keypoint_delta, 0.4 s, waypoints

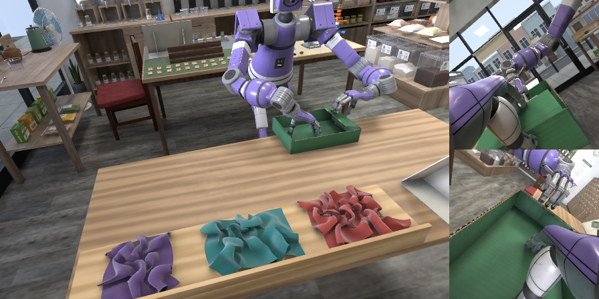R 292 643 1013, 3 100 0, 98 -3 20, 96, tips 16 -10 122, 21 106 124, 4 106 125, -12 107 121. L 461 582 1079, -56 82 -14, 79 57 20, 51, tips 15 -13 124, 21 -80 125, 4 -79 125, -12 -80 122. Base. Camera 658, -4 57 82, 100 7 0

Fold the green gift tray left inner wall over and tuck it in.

R501509500496498502496501500t503502500i500500500m498498501r500500500 L477508493544510512538539511t501499499i499500500m500500500r500499500 B500500500
